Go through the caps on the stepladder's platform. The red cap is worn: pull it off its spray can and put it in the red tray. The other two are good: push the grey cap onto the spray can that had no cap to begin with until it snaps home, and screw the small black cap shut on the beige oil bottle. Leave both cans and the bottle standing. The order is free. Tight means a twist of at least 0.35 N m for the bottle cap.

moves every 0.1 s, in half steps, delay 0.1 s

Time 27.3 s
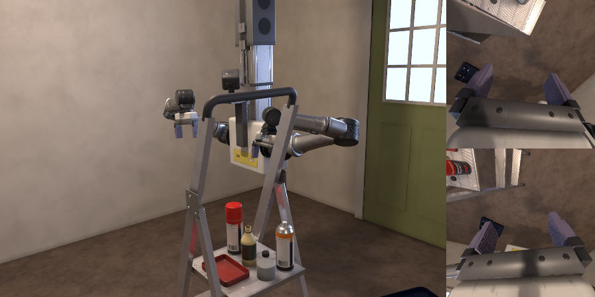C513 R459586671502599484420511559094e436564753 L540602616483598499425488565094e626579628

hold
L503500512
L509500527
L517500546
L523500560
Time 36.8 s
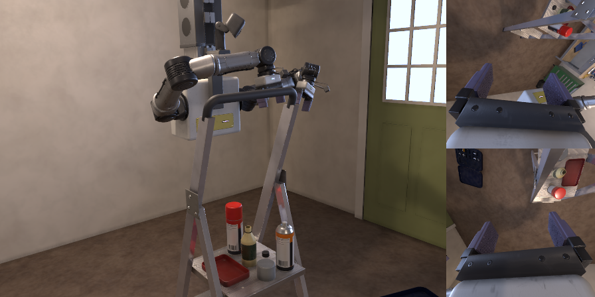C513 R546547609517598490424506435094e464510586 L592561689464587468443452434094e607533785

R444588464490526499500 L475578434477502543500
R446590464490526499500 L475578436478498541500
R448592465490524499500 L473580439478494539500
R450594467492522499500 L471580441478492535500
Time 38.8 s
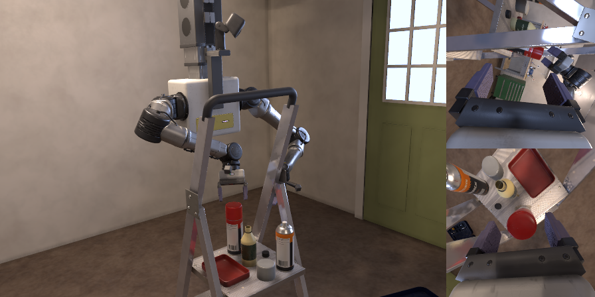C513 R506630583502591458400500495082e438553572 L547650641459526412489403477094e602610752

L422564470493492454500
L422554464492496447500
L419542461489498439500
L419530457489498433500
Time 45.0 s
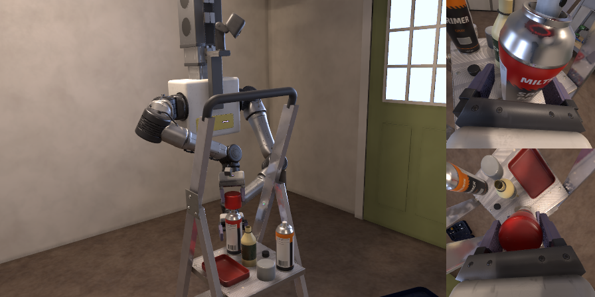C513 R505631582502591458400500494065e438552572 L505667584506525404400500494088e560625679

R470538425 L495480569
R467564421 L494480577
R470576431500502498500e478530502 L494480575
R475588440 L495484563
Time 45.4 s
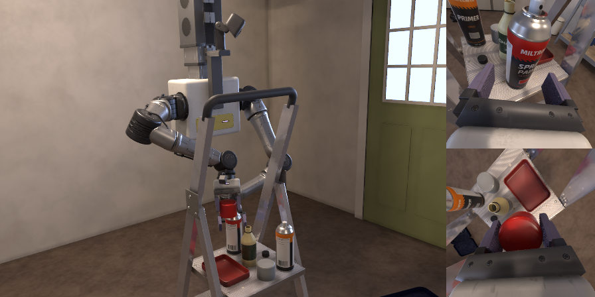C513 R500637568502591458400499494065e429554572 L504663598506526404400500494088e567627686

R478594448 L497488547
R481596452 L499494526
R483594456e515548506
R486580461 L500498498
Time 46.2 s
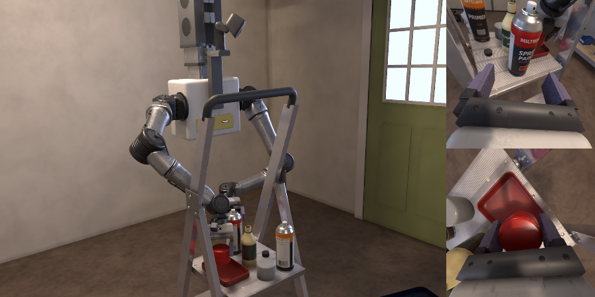C513 R492670549502591458400500495065e431572574 L504660609506526404400500494088e570629692

hold
R500512500
R500526500
R500534500
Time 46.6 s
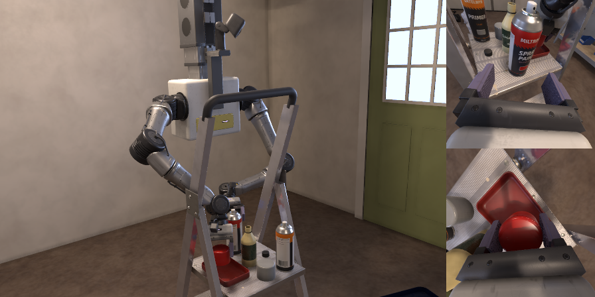C513 R492671549502591458400500495065e432573574 L504660609506526404400500494088e570629692

R502534500
R502526500
R500518502e512506503
Re506502501
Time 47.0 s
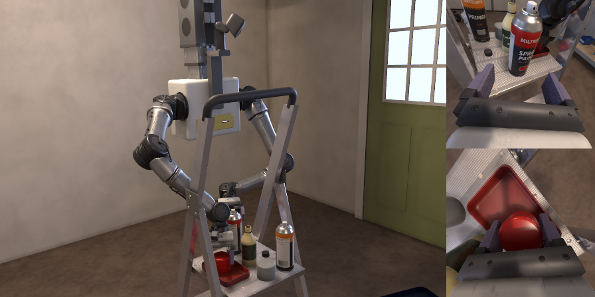C513 R492678549502591458400500495065e434578576 L504660609506526404400500494088e570629692

R500502498500498502514
R498500500500498502512
R500500500500500500500
hold
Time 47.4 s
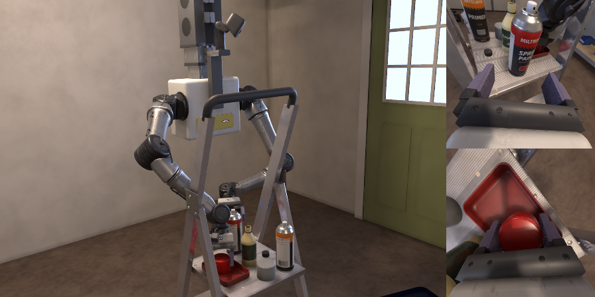C513 R492679549502591458400500494065e435578576 L504660609506526404400500494088e570628692

R500500500
hold
hold
hold
R500472500
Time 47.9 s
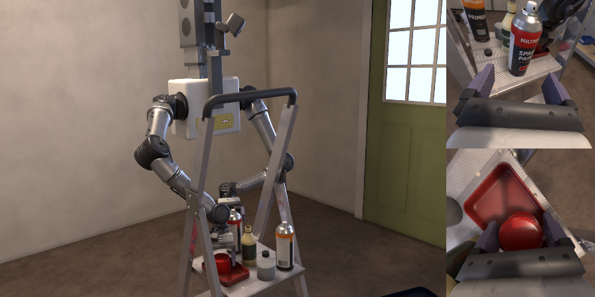C513 R492679549502591458400500494077e435578576 L504660609506526404400500494088e570628692

R502442500
R509416493500498500500e482442486
R521406488502492500504e490432485
R546410477506484501500
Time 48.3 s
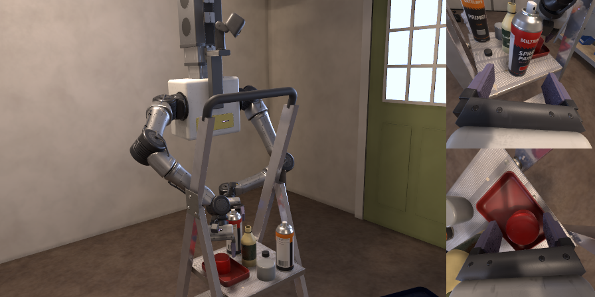C513 R492668549503591458400500494077e432571574 L504660609506526404400500494088e570628692

R567426467508476503500
R583444467513462505500
R584460475515448508500
R571480488515436512500
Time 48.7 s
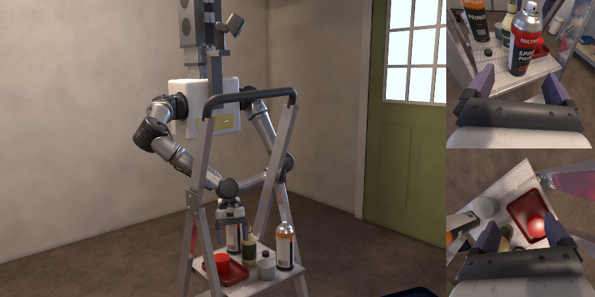C513 R505652543508593465403499475081e437560572 L504660609506525404400500494088e570628692

R559500502518428516500
R547512511518424518500
R545514511516424516500
R547516507515424512500
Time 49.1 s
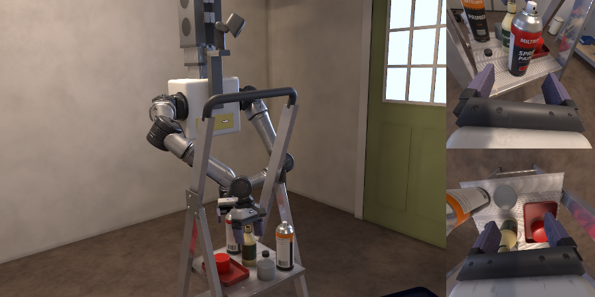C513 R520651542511598485433496426081e451563574 L504660609506526404400500494088e570628692

R545526505513424509500
R542546495505426491500
R537564486499430474500
R524566481497446470500
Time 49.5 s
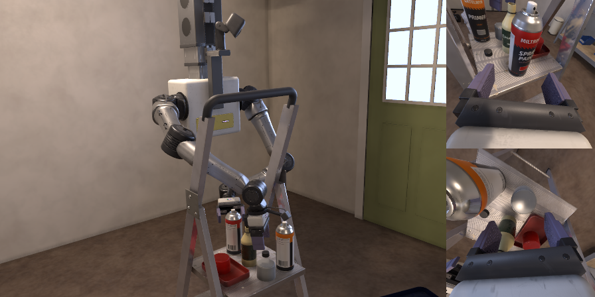C513 R529656543513599498476501403081e459571577 L504660609506525404400500493088e570628692

R516556484495464474500
R509534489496482484500
hold
R500500498498498498500
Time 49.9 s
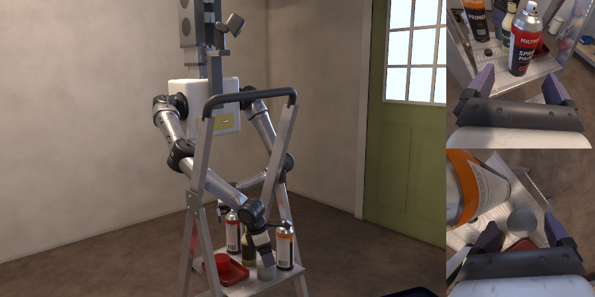C513 R533668540530595502505501400081e462585582 L504660609506526404400500494088e570628692

L500500500
hold
R500502500
R500512500
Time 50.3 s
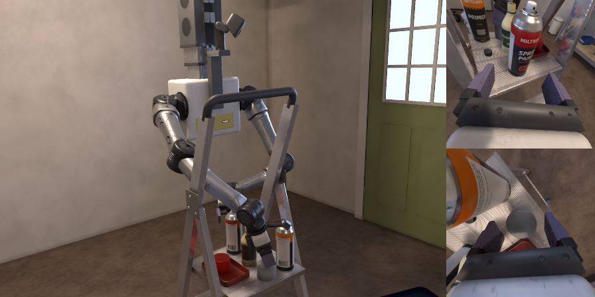C513 R532668540531595502506500400081e461585582 L504660609506526404400500494088e570628692

R500528500
R500542500
R500548500
R500546502
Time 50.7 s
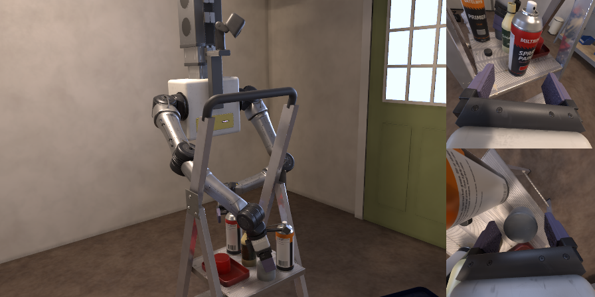C513 R532675539531595502506500400081e467591587 L504660609506526404400500494088e570628692

R500536500
R500520500
hold
R500500498
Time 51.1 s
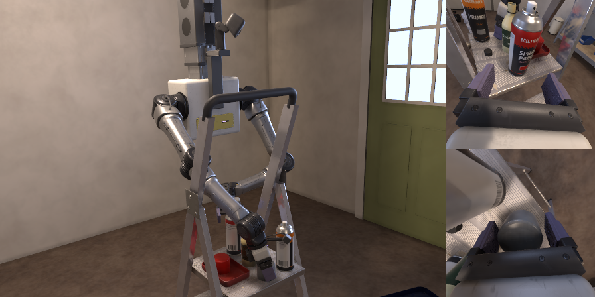C513 R533681540531595502506500400081e472595591 L504660609506526404400500494088e570628692

R500498498500500500460
R502500500500500500460
R500500500500500500460
hold
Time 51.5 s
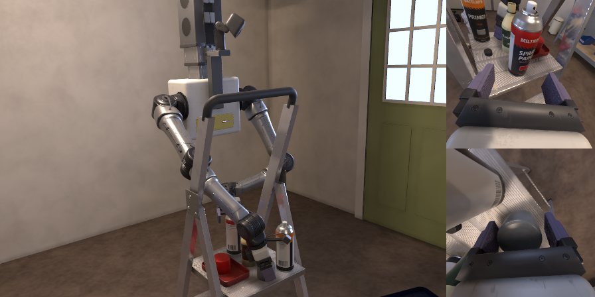C513 R533681540531595502506500400077e472595592 L504660609506526404400500494088e570628692

R500500500500500500460
R500500500500500500460
R500500500500500500490
R500500500500500500490
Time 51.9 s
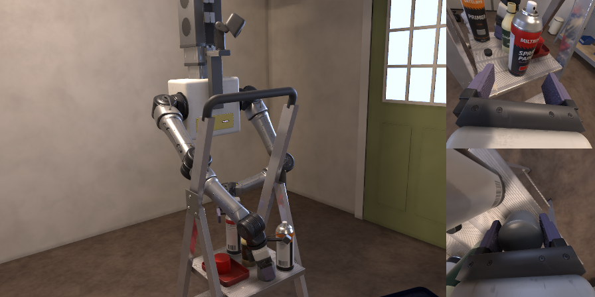C513 R533681540531595502506500400065e472595592 L504660609506526404400500494088e570628692

R500500500500500500490
hold
R500500500
hold
hold
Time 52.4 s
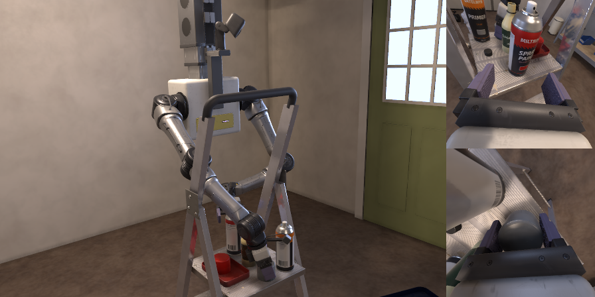C513 R532681540531595502506500400065e472595592 L504660609506526404400500494088e570628692

hold
R501474494
R503446488500502500500
R502424466500504500500
R507414451500506502500
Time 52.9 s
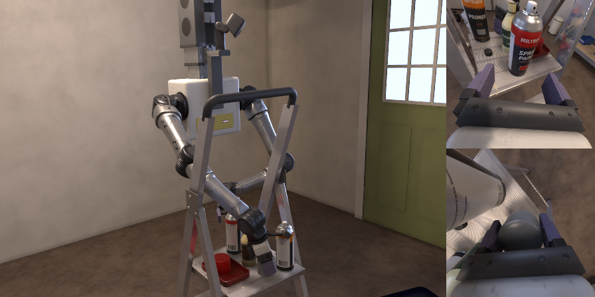C513 R533673538531595501505500400065e468591588 L504660609506525404400500494088e570628693

R513406456500512502500
R519402470500520502500
R523402491500530500500
R532404517500536500500e474420467
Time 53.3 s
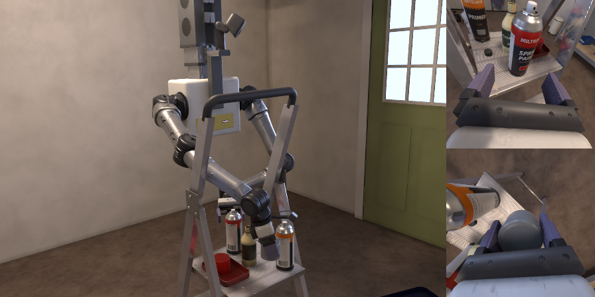C513 R536653529530596498493500400065e467580582 L504660609506525404400500494088e570628692

R534408533500540500500e477412474
R535414542500542498500
R539438558502536498500
R542470572502528500500
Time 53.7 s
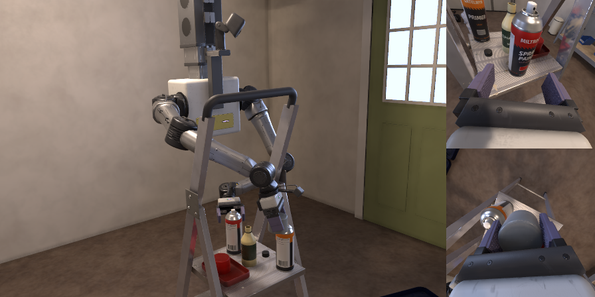C513 R544634537529595488464499407065e462562576 L504660609506525403400500494088e570628692

R538498570502516500500
R528514557500506500500
R515514531500502500500
R505506510
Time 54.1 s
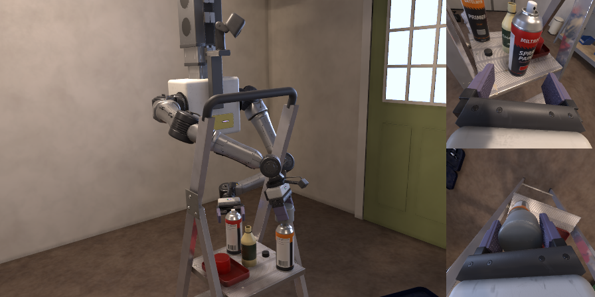C513 R551634550527595486455500411065e466556577 L504660609506526404400500494088e570628692

hold
hold
R500512504
R500524504
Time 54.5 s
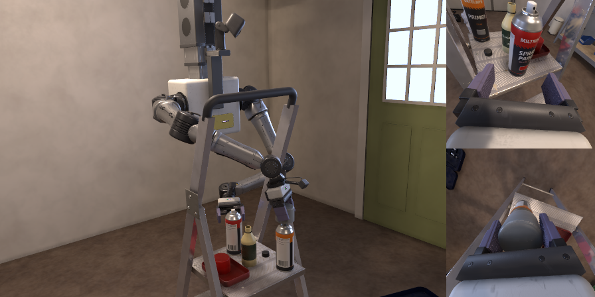C513 R551634551527595486455500411065e466557577 L504660609506526404400500494088e570628692

R500532504
R500534502
R498534502
R498530502
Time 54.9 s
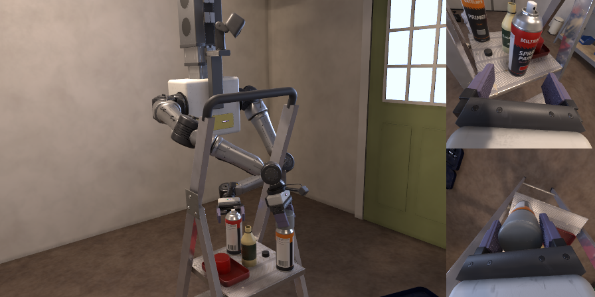C513 R551641551527595486455500411065e468561578 L504660609506526404400500494088e570628692

R498522500
R500516500
R498518502
R498520504
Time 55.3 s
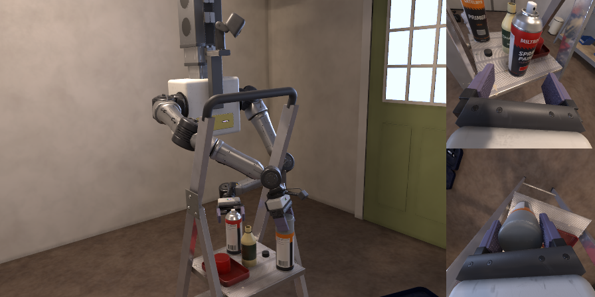C513 R551644551528595486455500411065e468563579 L504660609506525403400500494088e570628692

hold
hold
R498510502
R500500502
R500498500
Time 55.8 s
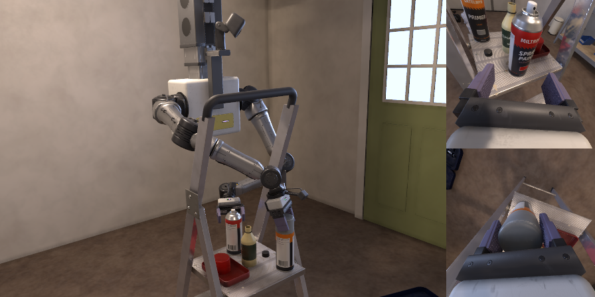C513 R551644551528595486455500411065e468563578 L504660609506525404400500494088e570628692

hold
R500498500
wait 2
R500498500500500500517
hold
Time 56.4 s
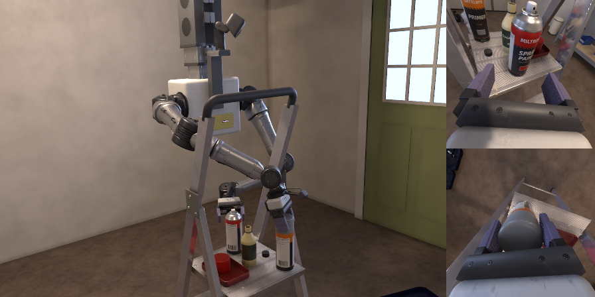C513 R551644552528595486455500411065e468563578 L504660609506526404400500494088e570628692

hold
hold
hold
hold
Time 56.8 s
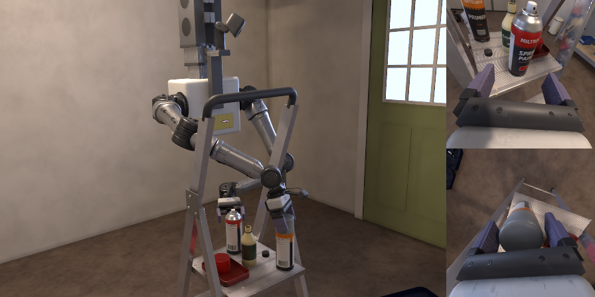C513 R551644552528595486455500411082e468563578 L504660609506526404400500494088e570628692

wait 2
R500472500
R496446500500494500495
R482432500500468500500
R464438506500442502491e449466479
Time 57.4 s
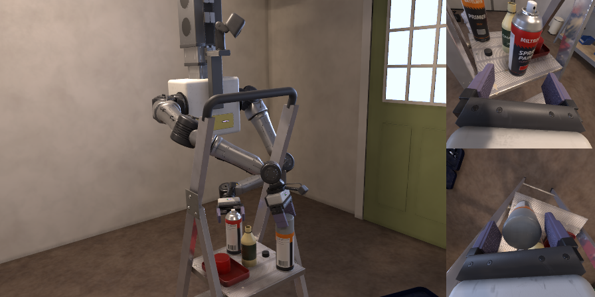C513 R551638552528595486456500410082e466559577 L504660609506526404400500494088e570628692

R457448509500430504500e446472484
R459462509500428504497 Le500498496
R461482508499428506500
R461500510497428508500
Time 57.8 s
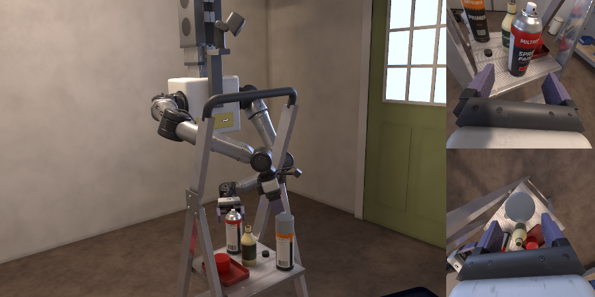C513 R543626553529596499502499400071e455554574 L504660609506525403400500494088e570628692

R465508512495428507500
R465520510495428507496
R463526510495428509500e492506501
R465526510493428509500
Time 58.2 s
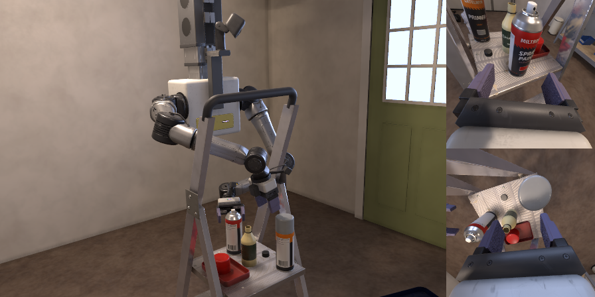C513 R535628555521597510553497415067e451557573 L504660609506526404400500494088e570628692

R467526510493428507500
R469528511493430507495
R476530517493430507500
R486530522493430507500
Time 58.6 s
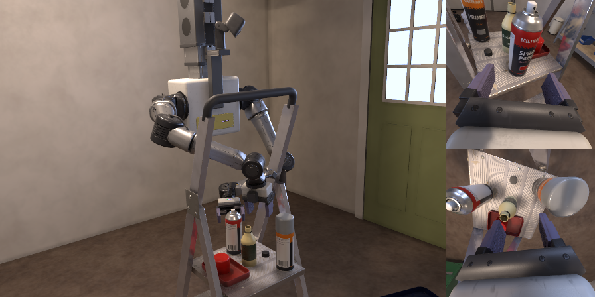C513 R527635558508599513592498460062e450559573 L504660609506526404400500494088e570628692

R499528524494440505500
R503522524496454502500
R504512516498474500500
R503504506498492500503
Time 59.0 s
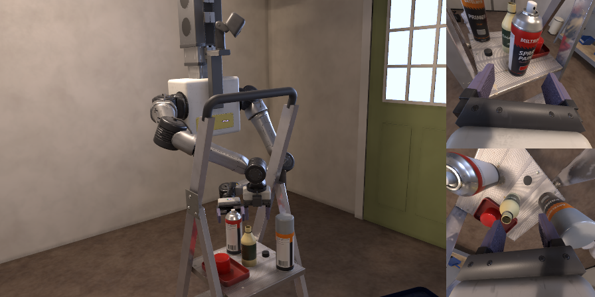C513 R526640562501599511600500497062e453561574 L504660609506526404400500494088e570628692

hold
hold
hold
R500500498500500500503
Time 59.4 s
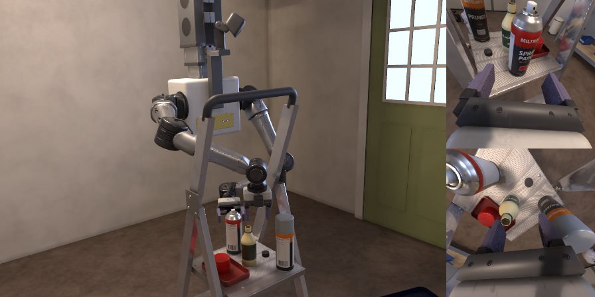C513 R526640563500599510600500501065e453561574 L504660609506526404400500494088e570628692

R500500498500500500494
hold
hold
hold
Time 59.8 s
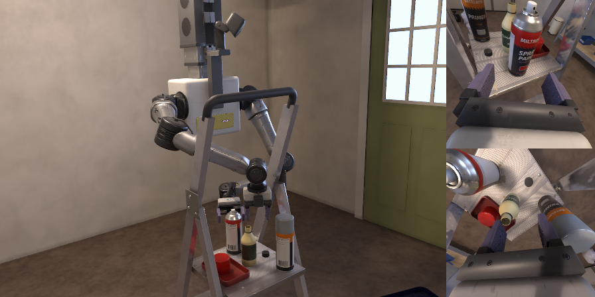C513 R526640563500599510600500501059e453561574 L504660609506526404400500494088e570628692

R512516517500482500497
R524536534498462500492
R529562541494448499500
R526580537494444497496
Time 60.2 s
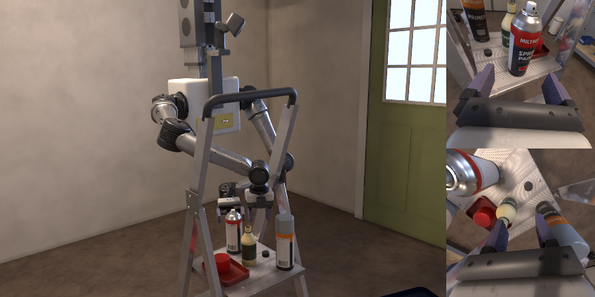C513 R530645567499600509598500519051e459565576 L504660609506526404400500494088e570628692

R517590528494446497500e538546520
R510592521494454497497
R507586513494460497500
R505576510494466497500
